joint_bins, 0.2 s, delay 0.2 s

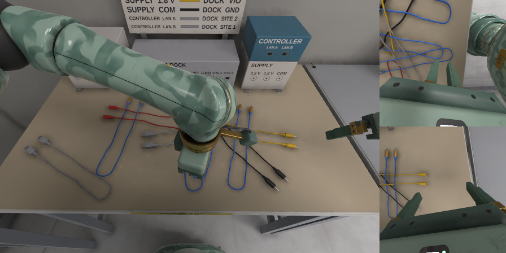R joints 97 98 -90 137 99 -84 65, 383 -397 129, 39 0 -92, 1 -100 0, 110. L joints 107 8 -102 118 119 -92 28, 322 -16 87, 0 1 -100, -95 30 0, 20. Torso joints 306. Base. Head 0 54. Camera 153 0 472, 59 0 -80, 0 -100 0

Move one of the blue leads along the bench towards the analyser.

128 128 128 128 128 128 129 255 118 128 121 126 114 132 127 47 128 128 128 128 128 128
